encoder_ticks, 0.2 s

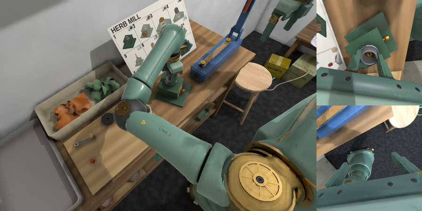R joints 137 55 -101 119 154 -118 103, 424 -238 245, 0 0 -100, 0 -100 0, 110. L joints 91 30 -73 92 124 -126 8, 548 141 97, 0 0 -100, -99 11 0, 39. Torso joints 229. Base. Camera 158 376 641, 47 -19 -86, -48 -87 -7
3601,2675,899,3403,3802,711,3218,110,3084,2384,1212,3093,3464,613,2144,39,229,0,0,2048

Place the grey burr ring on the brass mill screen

3601,2675,899,3403,3802,711,3218,110,3083,2385,1213,3093,3463,613,2142,54,229,0,0,2048
